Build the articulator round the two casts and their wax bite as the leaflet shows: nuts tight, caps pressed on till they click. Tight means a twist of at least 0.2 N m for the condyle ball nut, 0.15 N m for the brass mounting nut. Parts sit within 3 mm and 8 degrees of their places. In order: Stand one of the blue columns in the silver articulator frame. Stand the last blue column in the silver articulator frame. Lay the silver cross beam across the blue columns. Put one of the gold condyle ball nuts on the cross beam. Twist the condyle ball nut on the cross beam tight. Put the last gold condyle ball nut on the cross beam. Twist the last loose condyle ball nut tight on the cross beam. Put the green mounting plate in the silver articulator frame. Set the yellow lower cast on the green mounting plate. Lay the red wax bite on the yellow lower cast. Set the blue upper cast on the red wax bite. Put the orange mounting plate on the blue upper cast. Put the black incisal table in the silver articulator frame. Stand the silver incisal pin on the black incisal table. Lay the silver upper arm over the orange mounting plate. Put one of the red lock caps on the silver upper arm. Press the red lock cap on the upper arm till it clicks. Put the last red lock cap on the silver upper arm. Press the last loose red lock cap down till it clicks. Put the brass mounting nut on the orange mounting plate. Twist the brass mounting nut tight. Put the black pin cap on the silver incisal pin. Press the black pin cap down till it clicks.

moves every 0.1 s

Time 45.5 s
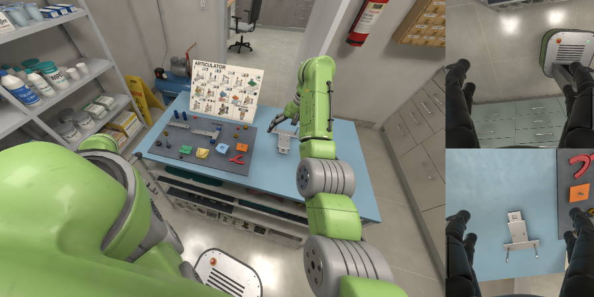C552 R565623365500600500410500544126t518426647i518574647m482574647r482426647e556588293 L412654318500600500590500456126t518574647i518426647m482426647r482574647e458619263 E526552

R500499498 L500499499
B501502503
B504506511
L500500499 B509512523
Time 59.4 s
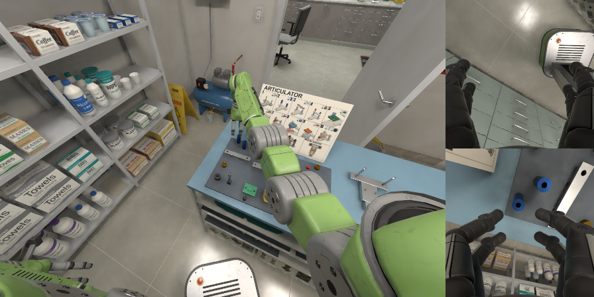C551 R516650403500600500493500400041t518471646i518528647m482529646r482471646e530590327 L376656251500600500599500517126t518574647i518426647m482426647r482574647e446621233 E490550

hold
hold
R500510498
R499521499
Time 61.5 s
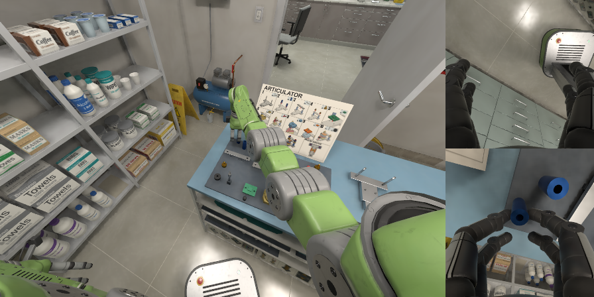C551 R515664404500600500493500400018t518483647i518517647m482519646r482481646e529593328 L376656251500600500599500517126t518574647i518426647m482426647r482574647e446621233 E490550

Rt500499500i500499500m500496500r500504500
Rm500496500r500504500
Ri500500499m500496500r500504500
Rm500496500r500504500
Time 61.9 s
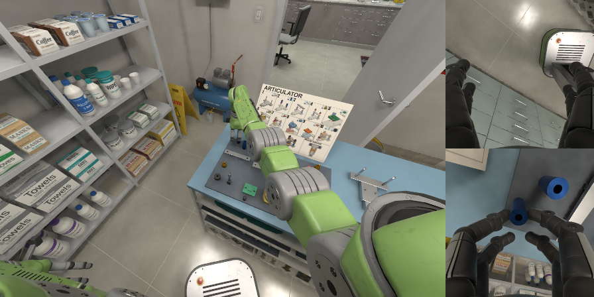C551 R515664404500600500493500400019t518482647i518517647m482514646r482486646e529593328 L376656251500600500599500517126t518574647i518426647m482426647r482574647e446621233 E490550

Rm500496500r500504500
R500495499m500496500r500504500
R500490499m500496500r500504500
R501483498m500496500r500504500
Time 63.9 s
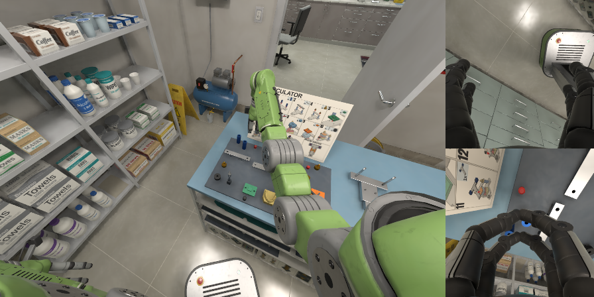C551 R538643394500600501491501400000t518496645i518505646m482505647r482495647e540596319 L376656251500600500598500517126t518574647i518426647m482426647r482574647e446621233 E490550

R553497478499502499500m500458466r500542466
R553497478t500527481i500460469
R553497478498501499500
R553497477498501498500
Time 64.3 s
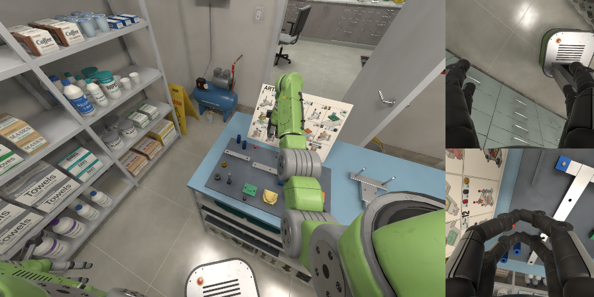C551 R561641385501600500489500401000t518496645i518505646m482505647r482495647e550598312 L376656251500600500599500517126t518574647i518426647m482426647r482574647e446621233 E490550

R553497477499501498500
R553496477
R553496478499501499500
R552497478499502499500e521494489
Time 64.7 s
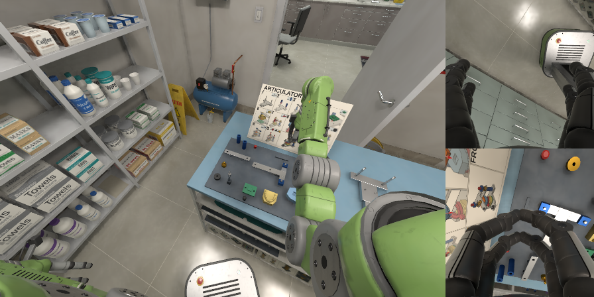C551 R583640376503600500487500401000t518496645i518505646m482505647r482495647e559598306 L376656251500600500598500517126t518574647i518426647m482426647r482574647e445621233 E490550

R552497478e521493489 Le500501500
R552496478499501499500
R551496478500501498500
R551495478500501498500
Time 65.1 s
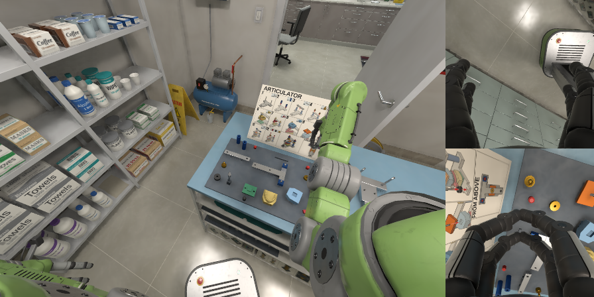C551 R606640367504600499486500401000t518496645i518505646m482505647r482495647e569597301 L376656251500600500599500517126t518574647i518426647m482426647r482574647e445622233 E490550

R552496478
R552495478500501499500
R551496478500502499500
R551496478
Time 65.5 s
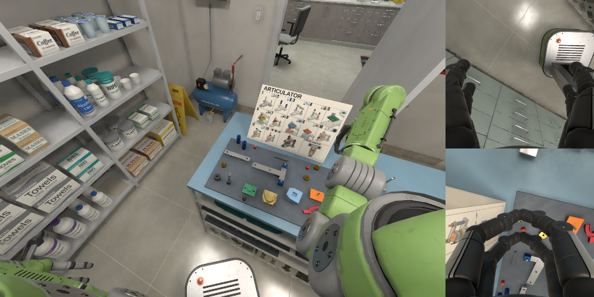C551 R628638358504600499484500401000t518496645i518505646m482505647r482495647e579594299 L376656251500600500599500517126t518574647i518426647m482426647r482574647e445622233 E490550

R551496478500501498500
R550497478500501498500
R546501480500501498500
R531508486
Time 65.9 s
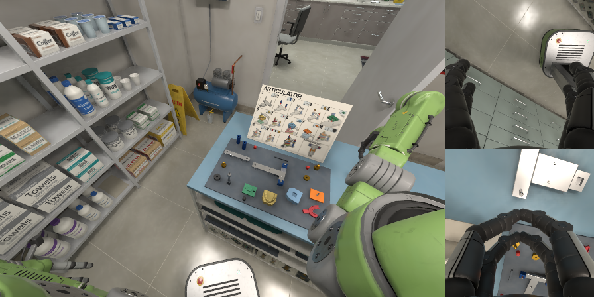C551 R649638350506600498482499402000t518496645i518505646m482505647r482495647e591590297 L376656252500600500599500517126t518574647i518426647m482426647r482574647e445622233 E490550

R514513493
R504510497
hold
hold
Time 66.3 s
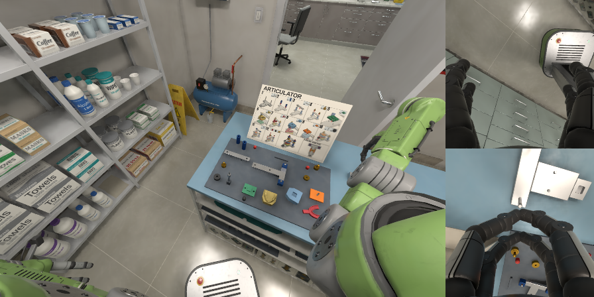C551 R652642349506600499482500402000t518496645i518505646m482505647r482495647e593592297 L376656251500600500599500517126t518574647i518426647m482426647r482574647e445622233 E490550

hold
hold
hold
hold
R498499499
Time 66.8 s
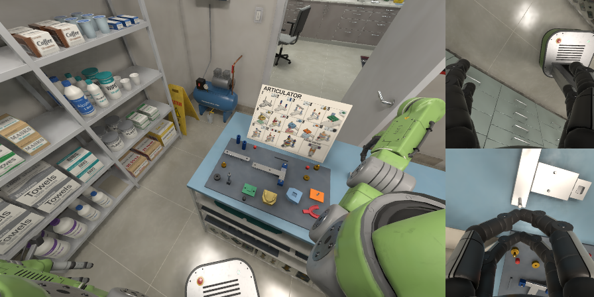C551 R652642349506600499482500402000t518496645i518505646m482505647r482495647e592592297 L376656252500600500599500517126t518574647i518426647m482426647r482574647e445622233 E490550

hold
hold
hold
R492493502
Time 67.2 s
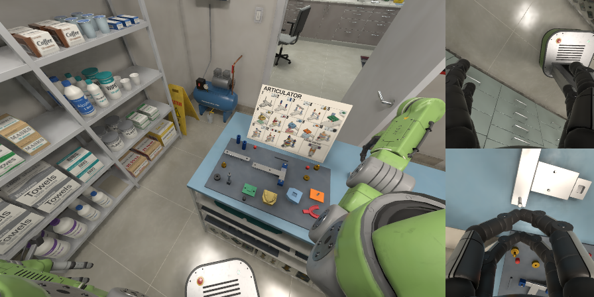C551 R651642349506600499482500402000t518496645i518505646m482505647r482495647e592592297 L376656252500600500599500517126t518574647i518426647m482426647r482574647e445622233 E490550

R483488505t500527482i500461470m500459467r500541467
R469490511t500516489i500473481m500471479r500529479
R457496516500499501500t500493499i500500496m500500495r500500495
R450500519t500478502i500521501m500522500r500478500
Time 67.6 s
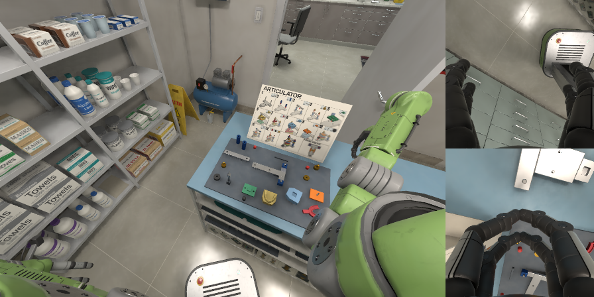C551 R639639354506600499483500401000t518494645i518504645m482505646r482495646e585593298 L376656252500600500598500517126t518574647i518426647m482426647r482574647e445622233 E490550

R449502519500499501500t500477502i500524502m500524501r500476501
R449502519i500522503
R449502519500499502500
R449502520
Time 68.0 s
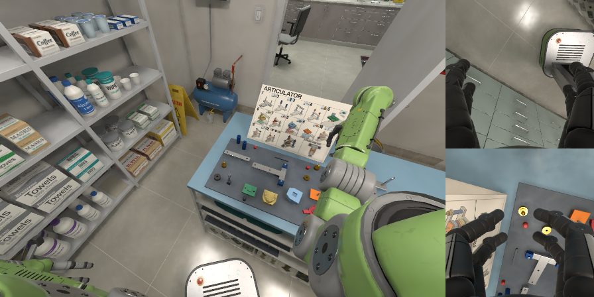C551 R617640362506600499484500401040t518472647i518527647m482528647r482472647e575597299 L376656251500600500599500517126t518574647i518426647m482426647r482574647e445622233 E490550

R449503520500499502500
R449503519500498501500
R449502519
R450502519500499501500
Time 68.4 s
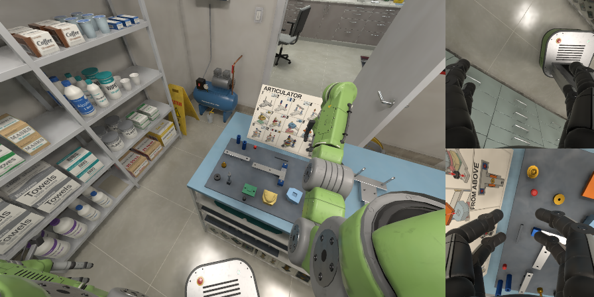C551 R595641371505600499486500401041t518471647i518529647m482529647r482471647e565599303 L376656251500600500599500517126t518574647i518426647m482426647r482574647e445622233 E490550

R450502519500499502500
R450502520
R450502520501499501500
R449503519501498501500
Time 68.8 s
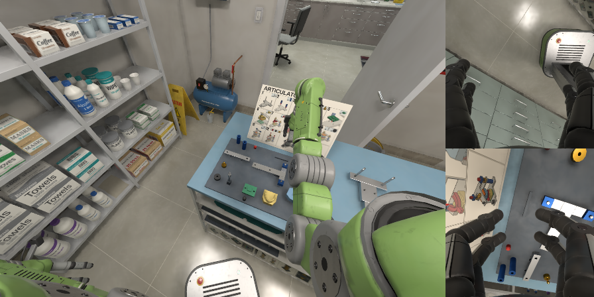C551 R574643381503600499488500401041t518471647i518529647m482529647r482471647e556599308 L376656251500600500599500517126t518574647i518426647m482426647r482574647e445622233 E490550

R450502519
R450501519501499501500
R450502519501499502500
R450502519
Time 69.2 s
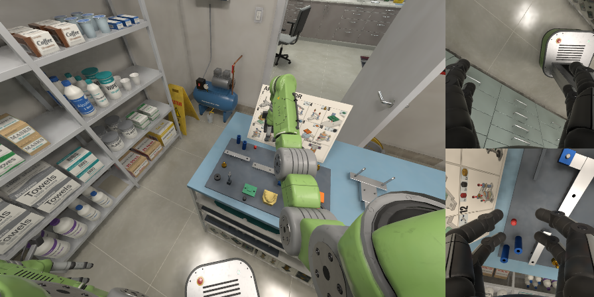C551 R552644389502600499489499401042t518471647i518529647m482529647r482471647e547599314 L376656251500600500599500517126t518574647i518426647m482426647r482574647e446622233 E490550

R450502519501499501500
R450502519501498501500
R451503519
R452504519501499501500
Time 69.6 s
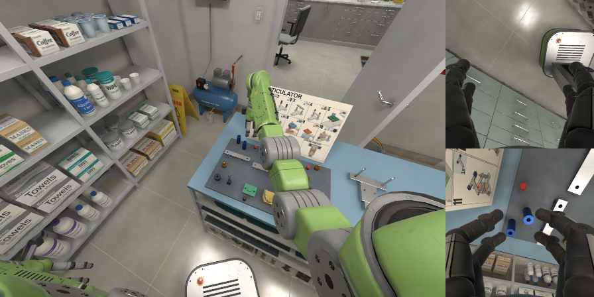C551 R530646398501600499491499400042t518471647i518529647m482529647r482471647e537595323 L376656251500600500599500517126t518574647i518426647m482426647r482574647e446622233 E490550

R455505518
R467508513501499501500
R482511507
R494508502
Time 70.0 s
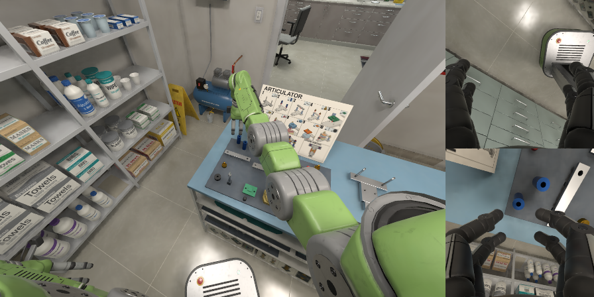C551 R515650404501600499493499400042t518471647i518529647m482529647r482471647e530588328 L377657251500600500599500517126t518574647i518426647m482426647r482574647e446622233 E490550

hold
hold
R501499499501500501500
hold
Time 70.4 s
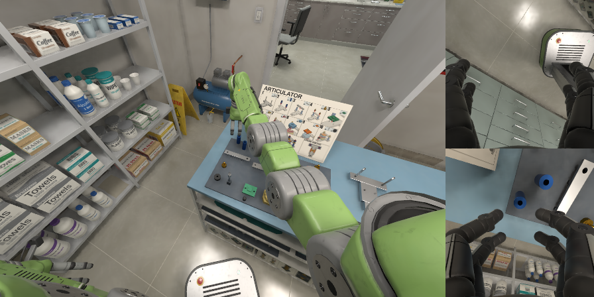C551 R514650404500600500493500400042t518471647i518529647m482529647r482471647e529588328 L376656251500600500598500517126t518574647i518426647m482426647r482574647e446622233 E490550

R501500498
hold
hold
hold
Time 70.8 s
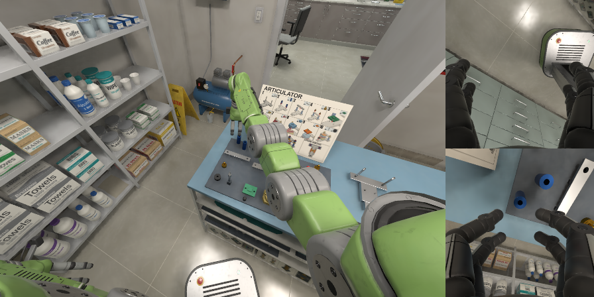C551 R515651404500600500492500400042t518471647i518529647m482529647r482471647e529589328 L376656251500600500599500517126t518574647i518426647m482426647r482574647e446622233 E490550

hold
R502499498
hold
hold
hold
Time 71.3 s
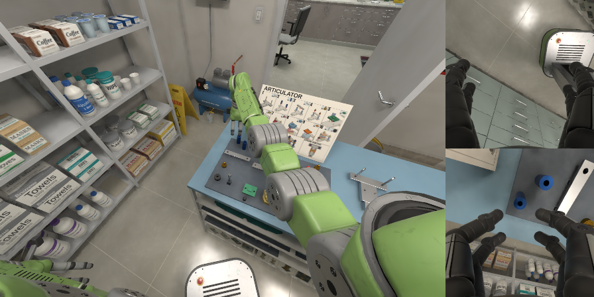C551 R515651404500600500493500400042t518471647i518529647m482529647r482471647e530589328 L376656251500600500599500517126t518574647i518426647m482426647r482574647e446622233 E490550

R501510498e500509501
R501520497e500513501
R501524497e500510499
R501522498
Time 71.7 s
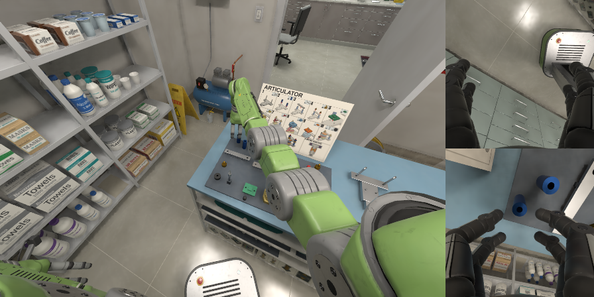C551 R515657404500600500493500400042t518471647i518529647m482529647r482471647e530591328 L376655251500600500599500517126t518574647i518426647m482426647r482574647e446620233 E490550

R501520497
R501514498
R500507498
hold
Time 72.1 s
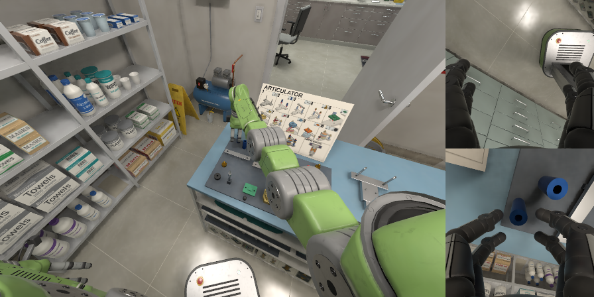C551 R515663404500600500492500400042t518471647i518529647m482529647r482471647e530593328 L376655251500600500599500517126t518574647i518426647m482426647r482574647e446620233 E490550

hold
Rt500503500i500497500m500497500r500503500
Rt500505500i500495500m500495500r500505500
Rt500505500m500495500r500505500
Rt500505500i500495500m500495500r500505500
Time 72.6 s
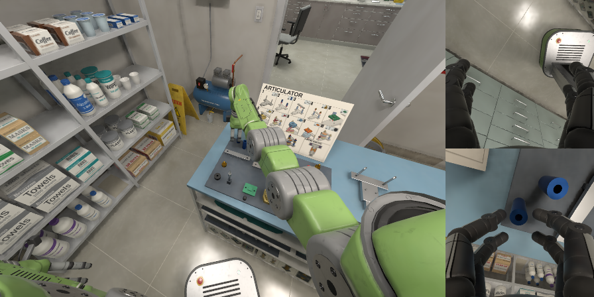C551 R515663404500600500493500400033t518476647i518524647m482525647r482475647e530593328 L376655251500600500599500517126t518574647i518426647m482426647r482574647e446620233 E490550

Rt500505500i500495500m500495500r500505500
Rt500505500i500495500m500495500r500505500
Rt500505500i500495500m500495500r500505500
Rt500505500i500495500m500495500r500505500
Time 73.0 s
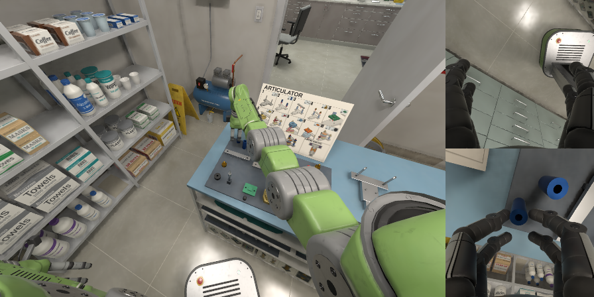C551 R515663404500600500493500400021t518482647i518519647m482519647r482481647e530593328 L376655251500600500599500517126t518574647i518426647m482426647r482574647e446620233 E490550

Rt500505500i500495500m500495500r500505500
Rt500505500i500495500m500495500r500505500
Rt500499500i500500499m500495500r500505500
Rt500499500m500495500r500505500
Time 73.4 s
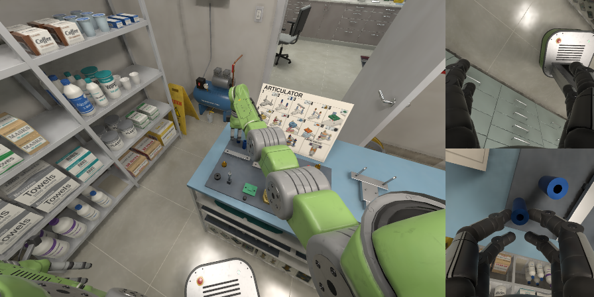C551 R515663404500600500493500400018t518483647i518518647m482513647r482486647e530593328 L376655251500600500599500517126t518574647i518426647m482426647r482574647e446620233 E490550

R501500498t500499499i500500499m500495500r500505500
Rm500495500r500505500
R501498498i500501501m500495500r500506500
R501495498m500494500r500506500
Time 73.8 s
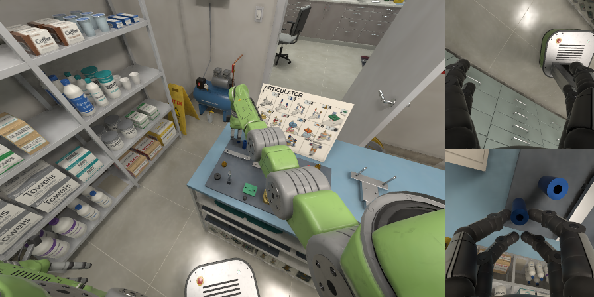C551 R515662404500600500493500400020t518483646i518519647m482508647r482492647e530593328 L376655251500600500599500517126t518574647i518426647m482426647r482574647e446620233 E490550

R501491499t500506498i500492497m500492496r500508496
R501483498t500519492i500473488m500476485r500524485
R501477498t500529485i500460476m500463472r500537472
R501477498t500531482i500458473m500461469r500539469
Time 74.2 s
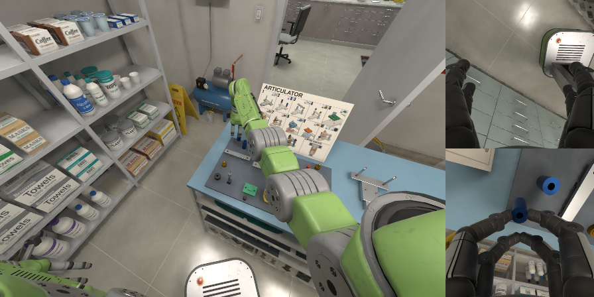C551 R515655404500600500493500400014t518486646i518515646m482505645r482495645e530592327 L376655251500600500599500517126t518574647i518426647m482426647r482574647e446620233 E490550

R500481498
R500489498m500462471
Rt500529483r500538471
R501499498
hold
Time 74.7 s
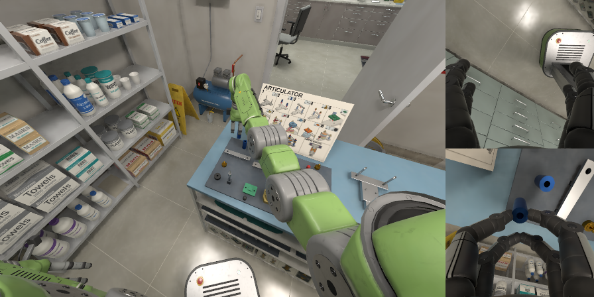C551 R515651404500600500493500400013t518486645i518516646m482505645r482495645e530591328 L376655251500600500599500517126t518574647i518426647m482426647r482574647e446620233 E490550

R502497498
R504488497
R509480495
R524478489
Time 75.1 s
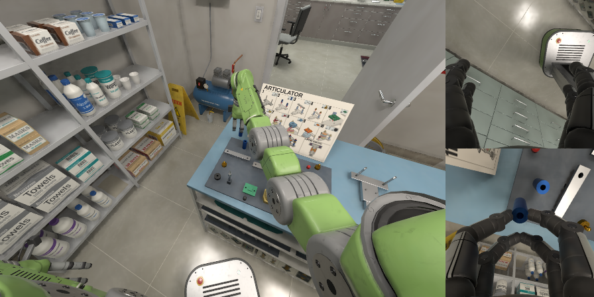C551 R518646403500600500493500400013t518486645i518516646m482505645r482495645e531590327 L376655251500600500599500517126t518574647i518426647m482426647r482574647e446620233 E490550

R540483482500501499500
R550488478
R553493477499501500500
R553496477
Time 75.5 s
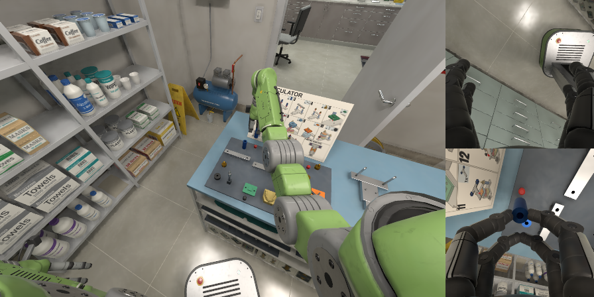C551 R539641394500600501491501400013t518486645i518516646m482505645r482495645e540597319 L376655251500600500598500517126t518574647i518426647m482426647r482574647e446620233 E490550

R553497478499501499500
R552496478
R552496477499501499500
R553496477
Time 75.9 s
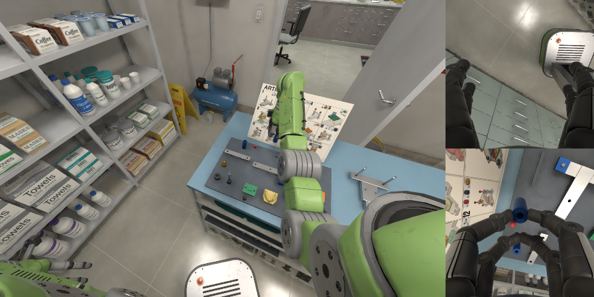C551 R561640385501600501489501401013t518486645i518516646m482505645r482495645e551599311 L376655251500600500599500517126t518574647i518426647m482426647r482574647e446620233 E490550

R553496477499502499500
R553495478
R553496478
R552496478499501500500
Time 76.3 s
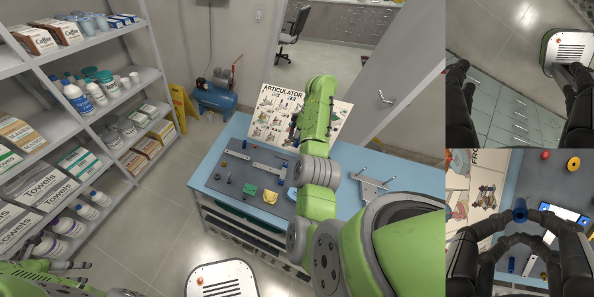C551 R584638376501600501488501401013t518486645i518516646m482505645r482495645e560599306 L376655251500600500599500517126t518574647i518426647m482426647r482574647e445620233 E490550

R552495478
R552495477499501499500
R551495477
R551495478500502499500
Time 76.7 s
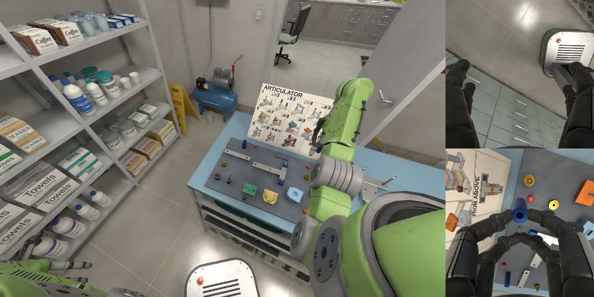C551 R606636367501600500486500401013t518486645i518516646m482505645r482495645e570596301 L376655251500600500599500517126t518574647i518426647m482426647r482574647e445620233 E490550

R551495478
R551495478500501499500
R552495478500501499500
R551495478500501499500
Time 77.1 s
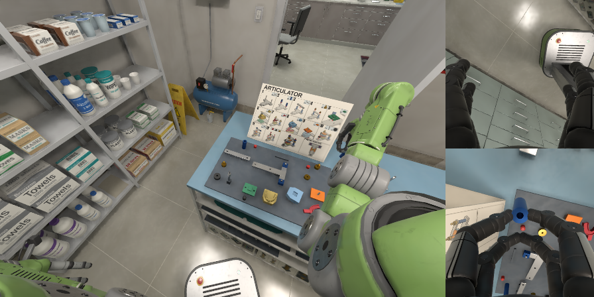C551 R629635358501600500484500401013t518486645i518516646m482505645r482495645e581593299 L376655251500600500599500517126t518574647i518426647m482426647r482574647e445620233 E490550

R550495478500501499500
R549497479
R544501480501501499500
R530508486
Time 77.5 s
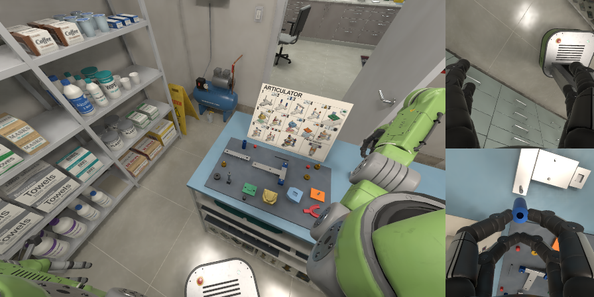C551 R649635349501600500483500401013t518486645i518516646m482505645r482495645e592589297 L376655251500600500599500517126t518574647i518426647m482426647r482574647e445620233 E490550

R514513493
R503509498
R499502499
hold
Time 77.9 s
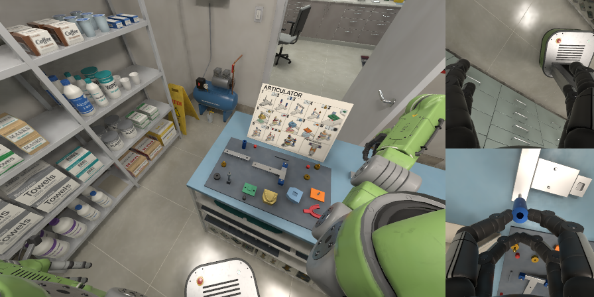C551 R651639348502600500483501401013t518486645i518516646m482505645r482495645e595591297 L376655251500600500599500517126t518574647i518426647m482426647r482574647e445620233 E490550

R499499499500500499500
hold
R498502499
R497504499
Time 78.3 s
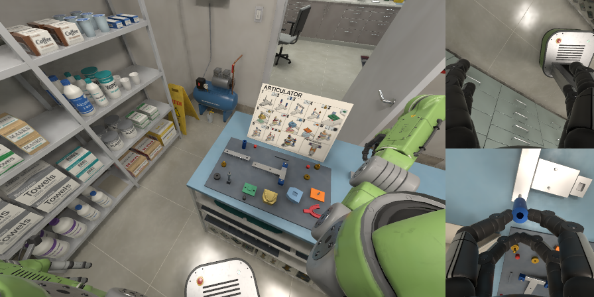C551 R651640349502600500483501401013t518486645i518516646m482505645r482495645e594592297 L376655252500600500599500517126t518574647i518426647m482426647r482574647e445620233 E490550

R497503499
hold
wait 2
R499499498
hold
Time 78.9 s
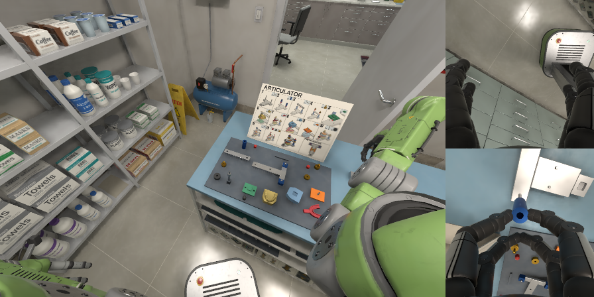C551 R651640349502600500483501401013t518486645i518516646m482505645r482495645e594592297 L376655251500600500599500517126t518574647i518426647m482426647r482574647e445620233 E490550

R499501498
R499502498500501501500
R499504499
R500504499500500500500
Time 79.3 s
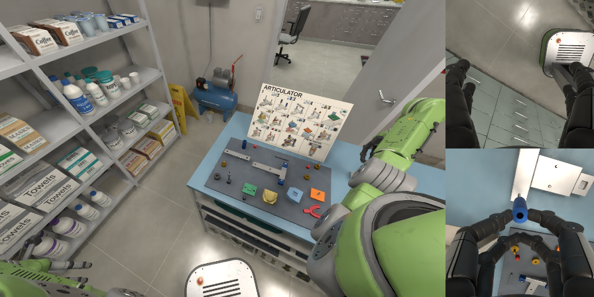C551 R651642348501600500482500402013t518486645i518516646m482505645r482495645e594593297 L376655252500600500599500517126t518574647i518426647m482426647r482574647e445620233 E490550

hold
hold
hold
hold
R498499499
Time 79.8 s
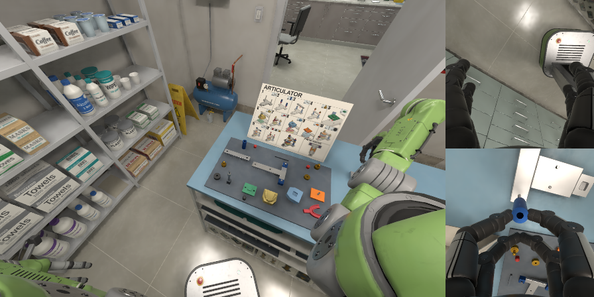C551 R651643348502600500482500402013t518486645i518516646m482505645r482495645e594593297 L376655251500600500599500517126t518574647i518426647m482426647r482574647e445620233 E490550

R497499499
hold
hold
hold
